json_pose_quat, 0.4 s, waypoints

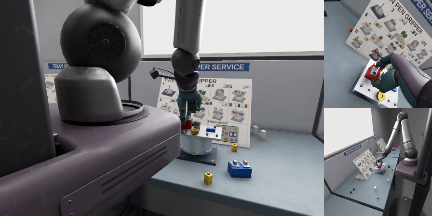R 420 53 124, 0 1 -100, 95 32 0, 30, tips 15 25 124, 24 70 125, 6 70 125, -10 43 56, -22 42 50. Base. Camera -107 -240 311, 78 58 -23, 60 -80 1
{"arm": {"position": [0.420, 0.053, 0.124], "rotation": [0.004, -0.585, -0.811, -0.001], "gripper": 0.030, "thumb": [0.015, 0.025, 0.124], "index": [0.024, 0.070, 0.125], "middle": [0.006, 0.070, 0.125], "ring": [-0.010, 0.043, 0.056], "little": [-0.022, 0.042, 0.050]}, "base": [0.000, 0.000, 0.000]}

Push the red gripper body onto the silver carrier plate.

{"arm": {"position": [0.420, 0.053, 0.117], "gripper": 0.015, "thumb": [0.019, 0.061, 0.109], "index": [0.022, 0.050, 0.119], "middle": [0.005, 0.053, 0.118], "ring": [-0.010, 0.042, 0.056], "little": [-0.021, 0.041, 0.051]}}
